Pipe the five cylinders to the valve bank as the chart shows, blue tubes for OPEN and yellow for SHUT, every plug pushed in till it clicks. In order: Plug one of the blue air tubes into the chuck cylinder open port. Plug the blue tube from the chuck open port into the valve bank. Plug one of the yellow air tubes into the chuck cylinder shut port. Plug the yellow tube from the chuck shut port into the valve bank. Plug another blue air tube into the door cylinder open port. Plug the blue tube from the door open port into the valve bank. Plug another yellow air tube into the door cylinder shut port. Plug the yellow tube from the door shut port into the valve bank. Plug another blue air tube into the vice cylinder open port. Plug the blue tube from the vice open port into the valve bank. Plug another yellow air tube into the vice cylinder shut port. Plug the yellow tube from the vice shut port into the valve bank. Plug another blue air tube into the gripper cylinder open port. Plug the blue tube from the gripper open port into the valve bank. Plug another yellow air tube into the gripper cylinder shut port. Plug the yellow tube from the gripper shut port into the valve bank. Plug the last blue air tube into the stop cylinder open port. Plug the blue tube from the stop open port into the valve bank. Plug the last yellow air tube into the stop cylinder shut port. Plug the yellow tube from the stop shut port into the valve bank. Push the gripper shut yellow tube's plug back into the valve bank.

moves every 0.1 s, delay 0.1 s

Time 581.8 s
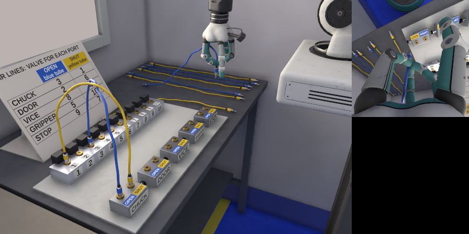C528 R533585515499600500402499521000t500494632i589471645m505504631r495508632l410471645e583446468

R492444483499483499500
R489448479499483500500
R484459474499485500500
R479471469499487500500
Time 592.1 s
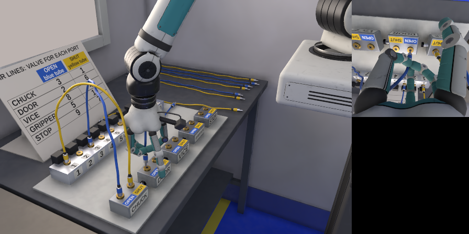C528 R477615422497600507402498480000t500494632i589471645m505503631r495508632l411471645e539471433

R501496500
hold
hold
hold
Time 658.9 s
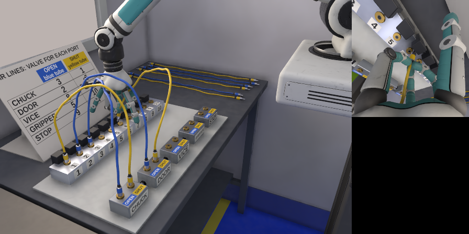C528 R449618487504600498549500587003t500491633i596469642m507507633r495509633l411471645e525494469

R495498504m496497497r502495497
hold
hold
Rt500505496
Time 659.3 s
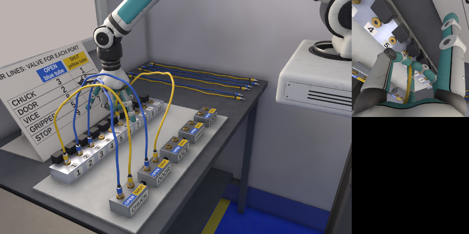C528 R446618489500600499546500589003t500491633i596469642m507506632r495509633l411471645e525494469

Rt500506495r503494496l499500500
Rt500510492i502499499m493494494r505491493l497499499
Rt500515487m490490489r508488489
R504493499t500515486r508487488l499500500
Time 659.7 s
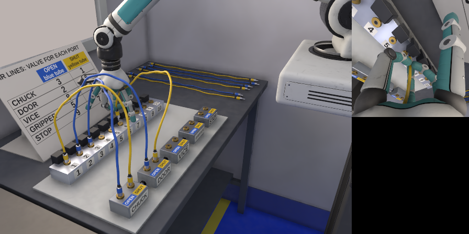C528 R446618489500600499546500589002t500491633i597469642m506506632r495509633l410470644e525494469

R508486497500502500500t500515486i502499498m490490489l501501501
R510483498499508499500l502501501
R509484499497515498500t500516485m490489488r508486487
R507486501494524497500i503499498
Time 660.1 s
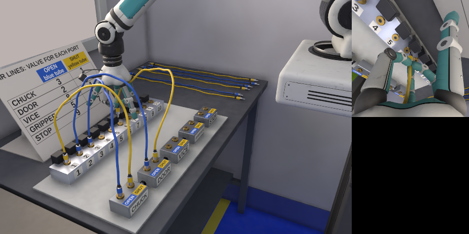C528 R449613488501600499551501586002t500492633i597468642m506506632r495509632l409471645e528489468

R506488504492533497500l501500500
R505491505491537498500
R505493504491536499500
R505498504492529500500
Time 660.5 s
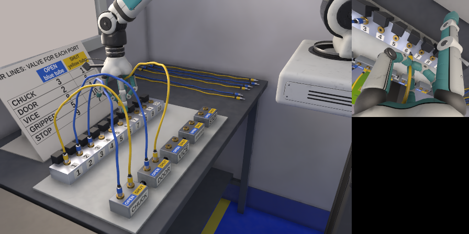C528 R451609488501599487584506554002t500492633i598468641m506506632r495509632l411471645e530487472

R504504503494521500500
R503510501496513500500
R501514500
R501511500
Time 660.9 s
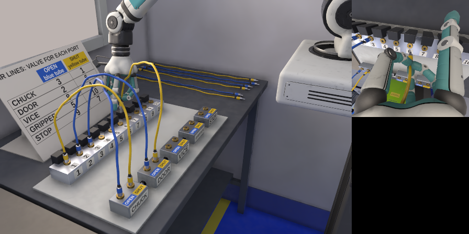C528 R452610489496598479597509521002t500492633i598468641m506505632r496509632l411471645e531487475

R502505501
hold
hold
hold
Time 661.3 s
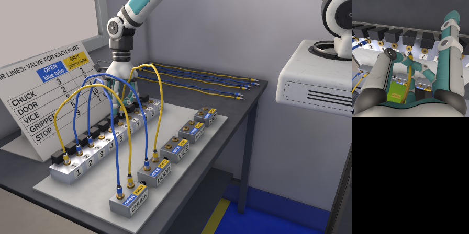C528 R452614489496598478597509521002t500492633i598468641m506505632r496509632l411471645e530489476

hold
R498502496504500497500
R495506492508500493500
R494508490508500492500
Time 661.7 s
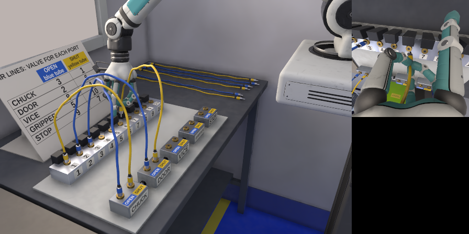C528 R451615488499598482598505521002t500492633i598468641m506505632r496509632l411471645e529490475

R496507492507500493500
R499505496505500496500
R501504498
R503505500
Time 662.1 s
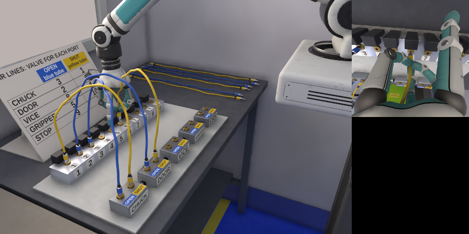C528 R449618486507599491598495521002t500492632i598468641m506505632r496509632l411471645e525495470

R503505500
R502505500
R501505500t500516486r508486488
R501504500
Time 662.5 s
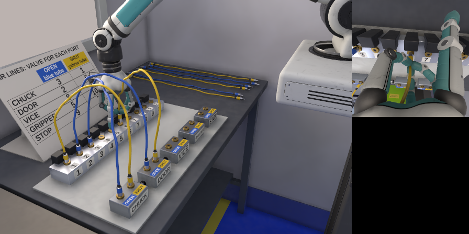C528 R449620485507599491598495521001t500492632i598468641m506505631r496509632l411471645e524497470

hold
R502502501
hold
hold
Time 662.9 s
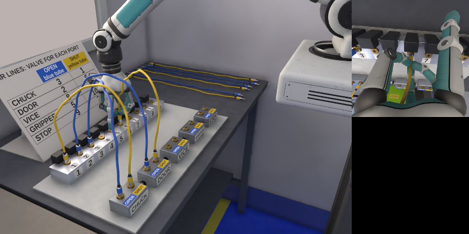C528 R449621486507599491598495521001t500492632i598468641m506505631r496509632l411471645e524497470

R502501500
hold
R502504500
R502507500
R502509500
R503510500
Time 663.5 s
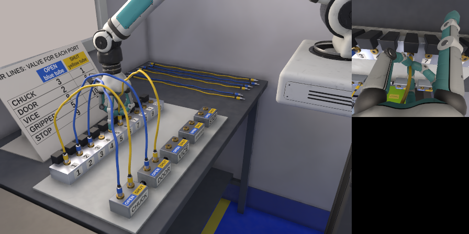C528 R449622486507599491598495521001t500492632i598468641m506505631r496509632l411471645e524498470

R503511500
R503513500
Rt500515487m490490490
hold
